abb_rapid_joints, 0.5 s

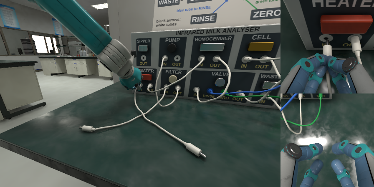R joints 79 102 -57 130 -96 70 9, 449 -368 227, 57 0 -82, -57 -71 -40, 22, tips 0 -18 123, 18 0 123, 0 18 123, -18 0 123. L joints 107 46 -124 102 -153 48 76, 633 206 61, 81 0 -58, 41 -71 58, 0, tips 0 4 123, 6 0 124, 0 -9 124, -9 0 123. Torso joints 341. Base. Head 19 19. Camera 166 30 193, 89 31 -33, 33 -95 0
T_ROB_R: MoveAbsJ [79.0,101.6,-57.2,130.4,-95.7,69.5,9.1], vmax, fine, tool0;
T_ROB_R: g_MoveTo 22.1;
T_ROB_R: Set_thumb [0.0,-17.8,123.1];
T_ROB_R: Set_index [18.0,0.0,122.8];
T_ROB_R: Set_middle [0.0,17.8,123.0];
T_ROB_R: Set_ring [-17.9,0.0,123.1];
T_ROB_L: MoveAbsJ [106.5,46.5,-123.8,101.8,-153.0,48.3,76.4], vmax, fine, tool0;
T_ROB_L: g_MoveTo 0.0;
T_ROB_L: Set_thumb [0.0,4.3,122.7];
T_ROB_L: Set_index [5.5,0.0,123.8];
T_ROB_L: Set_middle [0.0,-8.8,123.5];
T_ROB_L: Set_ring [-8.8,0.0,123.4];
Set_torso [341.3];
Set_base [0.0,0.0,0.0];
Set_head [19.0,18.9];

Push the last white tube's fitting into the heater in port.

T_ROB_R: g_MoveTo 22.6;
T_ROB_R: Set_index [18.1,0.0,122.8];
T_ROB_R: Set_middle [0.0,17.7,123.0];
T_ROB_R: Set_ring [-17.6,0.0,123.0];
T_ROB_L: MoveAbsJ [105.3,48.1,-121.3,100.3,-150.1,45.5,70.6], vmax, fine, tool0;
T_ROB_L: Set_thumb [0.0,-15.5,108.0];
T_ROB_L: Set_index [-26.0,0.0,97.4];
T_ROB_L: Set_middle [0.0,21.8,99.0];
T_ROB_L: Set_ring [21.7,0.0,98.9];
